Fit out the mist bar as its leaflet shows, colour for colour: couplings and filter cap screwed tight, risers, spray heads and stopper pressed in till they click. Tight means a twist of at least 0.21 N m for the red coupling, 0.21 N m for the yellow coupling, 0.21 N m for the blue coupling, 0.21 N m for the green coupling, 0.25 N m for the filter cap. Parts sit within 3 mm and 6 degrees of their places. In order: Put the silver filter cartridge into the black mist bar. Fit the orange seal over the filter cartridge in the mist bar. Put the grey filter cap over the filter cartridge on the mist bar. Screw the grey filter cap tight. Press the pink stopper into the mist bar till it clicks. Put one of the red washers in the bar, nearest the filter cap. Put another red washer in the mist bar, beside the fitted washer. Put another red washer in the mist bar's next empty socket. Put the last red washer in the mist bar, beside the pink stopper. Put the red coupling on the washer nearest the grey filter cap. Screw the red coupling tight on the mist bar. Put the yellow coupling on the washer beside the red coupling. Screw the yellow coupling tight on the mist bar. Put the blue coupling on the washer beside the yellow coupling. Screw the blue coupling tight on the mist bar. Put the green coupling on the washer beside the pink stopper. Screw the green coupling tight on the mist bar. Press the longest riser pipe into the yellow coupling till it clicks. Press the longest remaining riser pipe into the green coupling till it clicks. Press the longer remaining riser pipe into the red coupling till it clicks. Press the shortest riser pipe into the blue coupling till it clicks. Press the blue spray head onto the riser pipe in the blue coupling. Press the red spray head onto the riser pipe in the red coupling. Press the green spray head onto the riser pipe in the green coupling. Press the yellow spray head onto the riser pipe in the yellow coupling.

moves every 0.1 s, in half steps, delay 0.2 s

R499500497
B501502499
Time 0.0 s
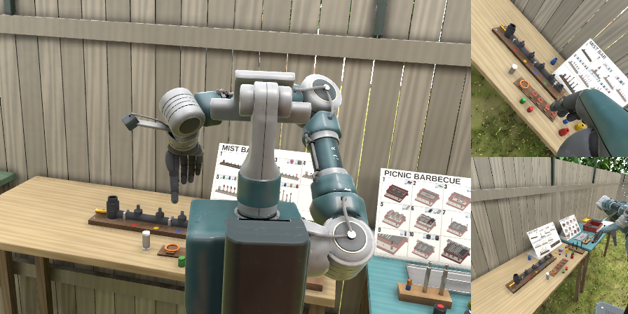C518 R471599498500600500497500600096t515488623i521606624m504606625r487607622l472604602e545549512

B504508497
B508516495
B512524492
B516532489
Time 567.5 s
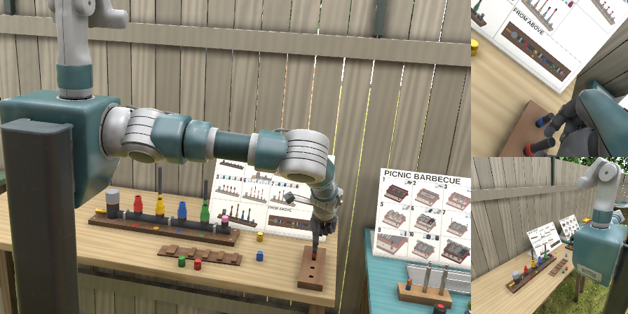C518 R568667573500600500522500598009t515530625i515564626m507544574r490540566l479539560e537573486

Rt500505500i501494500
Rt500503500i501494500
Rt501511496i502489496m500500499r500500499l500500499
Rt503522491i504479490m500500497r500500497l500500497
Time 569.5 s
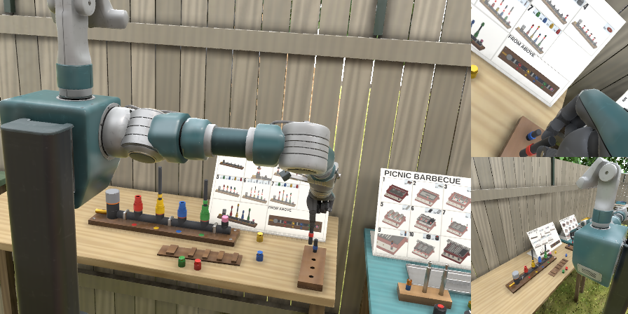C518 R563650574500600500522500598000t515536624i516557625m507545563r490542556l478541552e535566479

R405488519
R405488519502500501500
R404490521
R406490522
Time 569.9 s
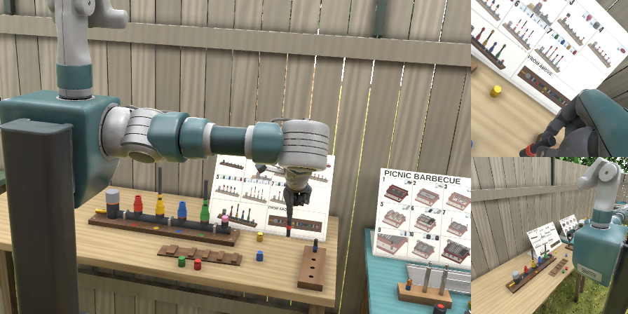C518 R545647578500600500522500598000t515536624i516557625m507545563r489542556l478542551e535565479

R406490522
R404488521
R402488520
R405488519
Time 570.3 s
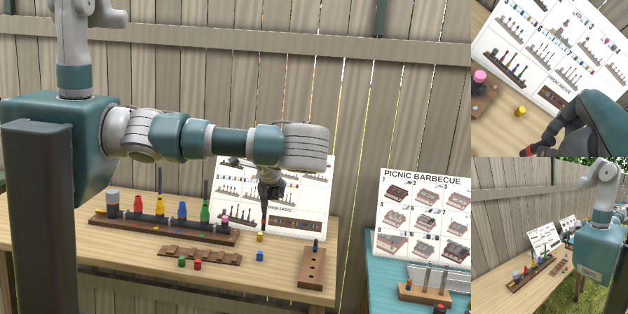C518 R526645582500600501522499597000t515536624i516557625m507545563r489542556l478542551e536568482

R408490519
R408490519502500501500e505526552
R405488519e503526560
R405488519e500532567
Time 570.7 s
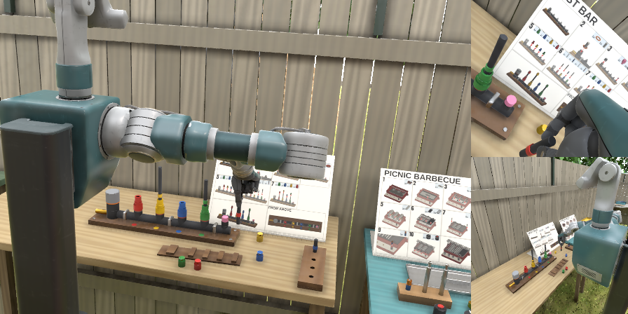C518 R507643587500600501522499597000t515536624i516557625m507545563r489542556l478542551e537574490

R406492518t506530486r500501500e496540574
R408490519e491540580
R407490520501500498500e485540587
R405490519
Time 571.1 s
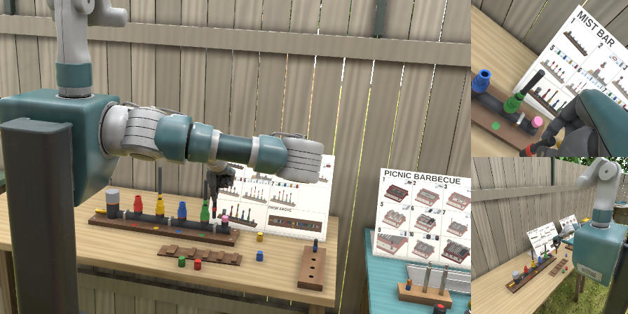C518 R488641591500600502522498597000t515536624i516557625m507545563r490543556l478542551e538581504

R405492519
R407490520
R408488519
R406488518e450528596
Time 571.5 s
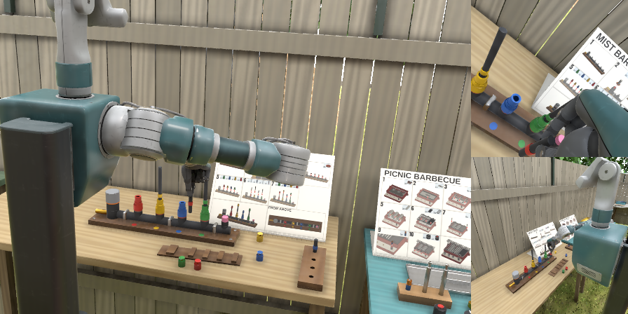C518 R469639595500600502523498597000t516536624i516557625m507545563r490543556l478542551e533590524

R405490519e442524594
R407490520503500499500e435522588
R406490518e429520583
R407490516e427516578
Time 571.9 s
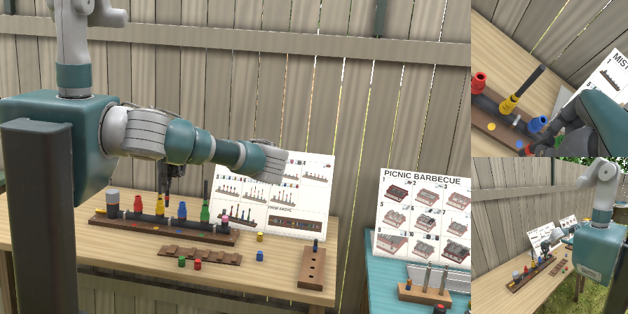C518 R450637600500600502522498597000t517536624i516557625m507545563r490543556l478542551e522597544

R410490519
R419490528t503530486
R432492537
R453496548
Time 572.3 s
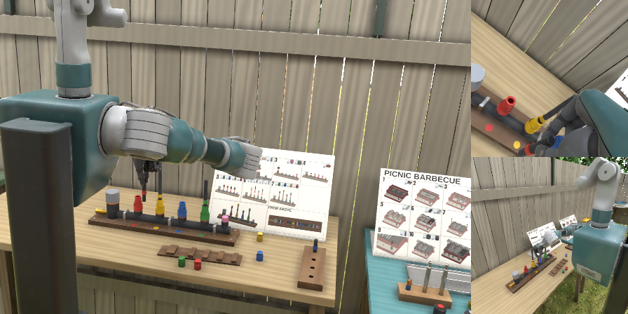C518 R432635604501600503522497597000t517536624i516557625m507545563r490543556l478542551e506601561

R477500558
R494502562e489488512
R503504560e496486509
R505504552
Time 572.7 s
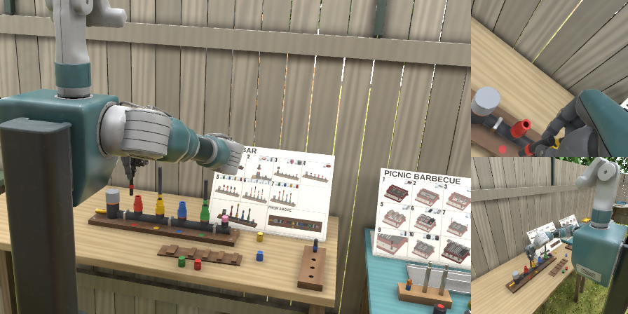C518 R422634614501600503523497597000t517536624i516557625m507545563r490543556l478542551e496601569

R504506545
R503512530
R500518518t502530486
R499520506
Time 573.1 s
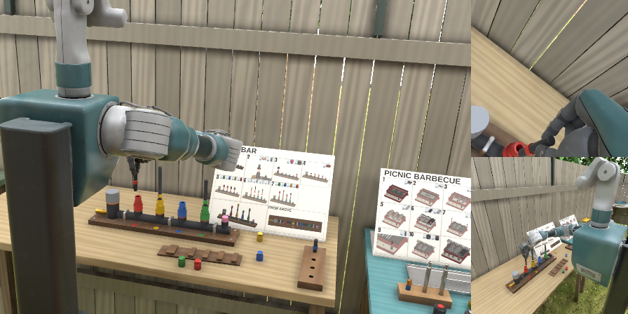C518 R423635626501600503523497597000t517536624i516557625m507545563r490543556l478542551e494599570

R497514501
R498508499
hold
hold
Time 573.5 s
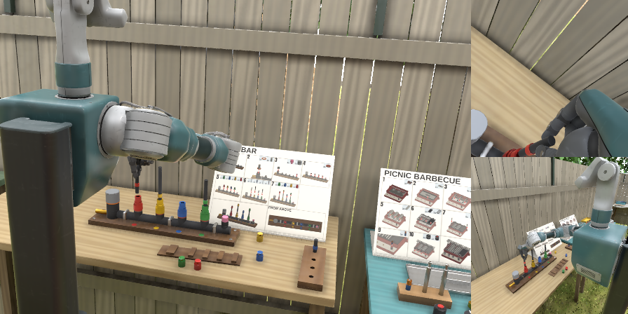C518 R423639628500600503522497597000t516537624i516557625m507545563r490543556l478542551e494600570

hold
hold
hold
R499502497
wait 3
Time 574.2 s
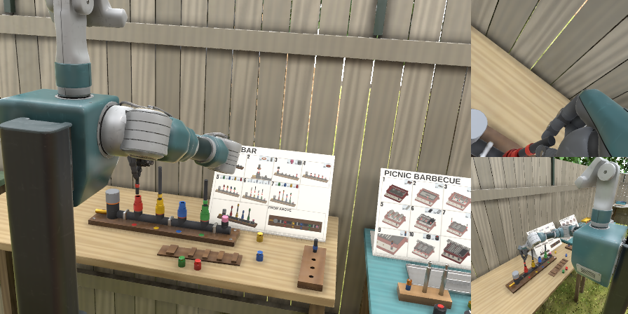C518 R423640628500600503522497597000t516537624i516557625m507545563r490543556l478542551e494601570

hold
R498502499503500499500
R499504497
R500506496
R500508496
R499510497
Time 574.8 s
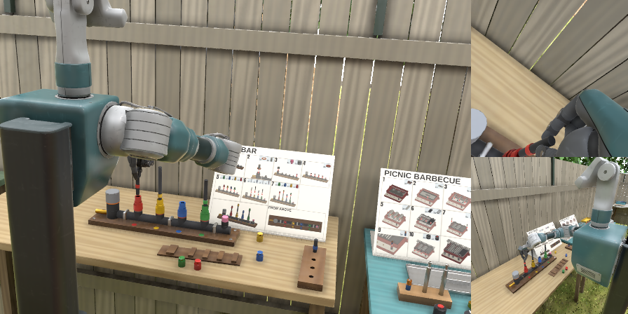C518 R424640628501600504522496597000t516537624i516557625m507545563r490543556l478542551e494601569

R496510498
R496510498
R497510496
R499510497
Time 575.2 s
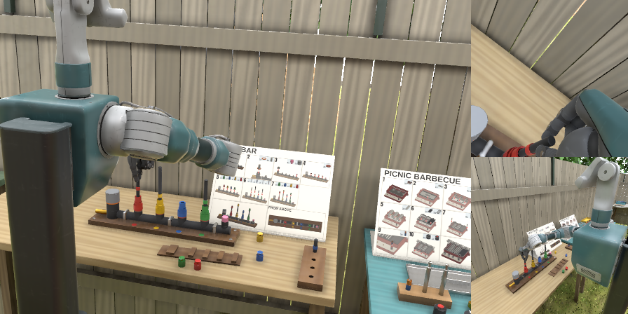C518 R424642628501600504522496597000t516537624i516557625m507545563r490543556l478542551e495602569

R498510499
R498512499
R496510498
R496510498t502529487
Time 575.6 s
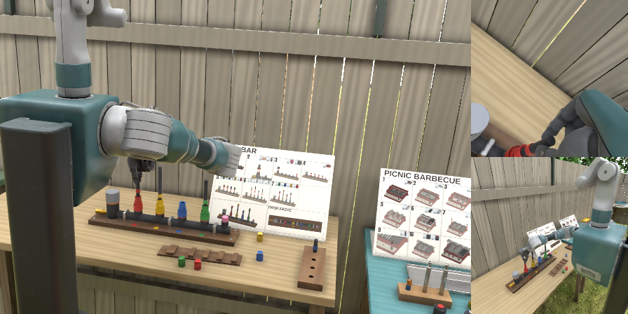C518 R424645628501600504522496597000t516537624i516557625m507545563r490543556l478542551e495603568

R498508499
R498510499
R499512497
R499512497
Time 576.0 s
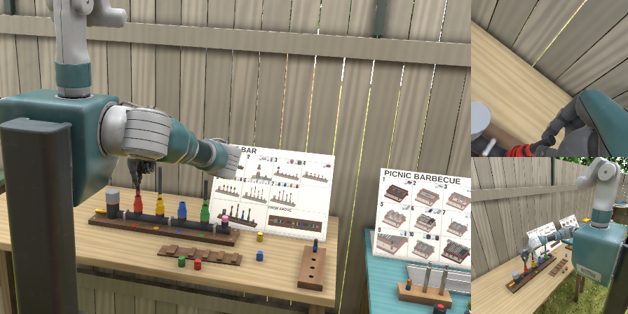C518 R424646628501600505522495597000t516537624i516557625m507545563r490543556l478542551e494604568

R499512497
R499514497
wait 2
R499512497
R499510497e502496501
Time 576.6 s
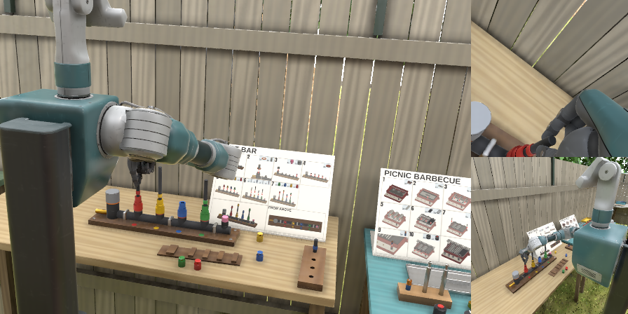C518 R424646628500600505522495597000t516537624i516557625m507545563r490543556l478542551e494604568

R499508497
R499504497
R499502497
R499500497
R497496496501500498500
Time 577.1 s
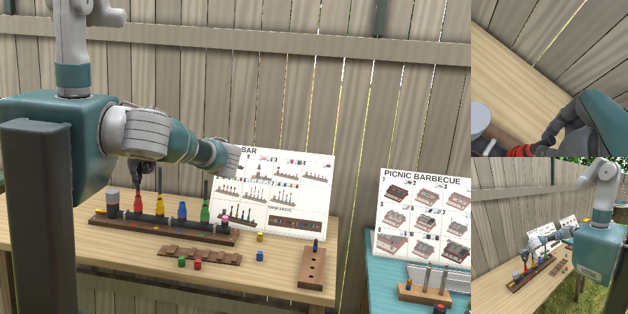C518 R424646628500600505522495597000t516537624i516557625m507545563r490543556l478542551e495603568

R497494496
hold
R499492497
hold
